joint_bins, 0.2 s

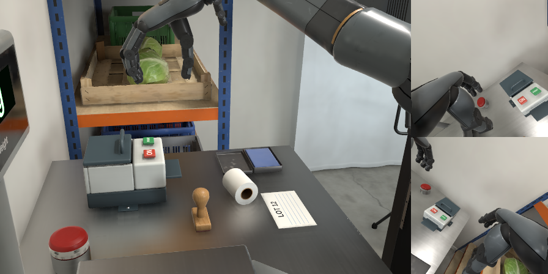R joints 53 72 -34 139 63 -94 71, 499 -152 333, 0 0 -100, 100 0 0, 96, tips 17 -13 122, 29 106 124, 6 107 125, -18 107 121. L joints 53 56 -40 118 48 -91 60, 601 144 298, 2 0 -100, -100 0 -2, 63, tips 17 -5 124, 27 -84 125, 6 -86 125, -16 -85 121. Torso joints 780. Camera 635 839 482, -14 -90 -40, -99 15 0

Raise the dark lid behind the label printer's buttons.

128 128 128 128 128 128 128 255 128 128 128 128 128 128 128 128 128 128 128 128 135 109 110 113 111 133 135 127 128 123 128 128 130 128 128 129 128 128 129 128 128
